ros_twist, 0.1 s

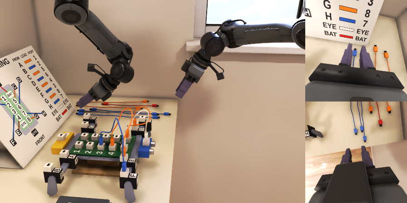R 384 29 115, 0 50 -87, 100 0 0, 31. L 384 410 55, 0 79 -61, 100 0 0, 25. Base. Camera -647 6 504, 92 11 -38, 12 -99 0

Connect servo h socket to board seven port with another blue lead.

right_twist: {linear: {x: -0.003, y: 0.002, z: -0.001}, angular: {x: 0.00, y: 0.00, z: 0.00}}
right_gripper: {position: 0.031}
left_twist: {linear: {x: 0.000, y: -0.001, z: -0.001}, angular: {x: 0.07, y: 0.00, z: 0.00}}
left_gripper: {position: 0.025}
cmd_vel: {linear: {x: 0.000, y: 0.000}, angular: {z: 0.00}}
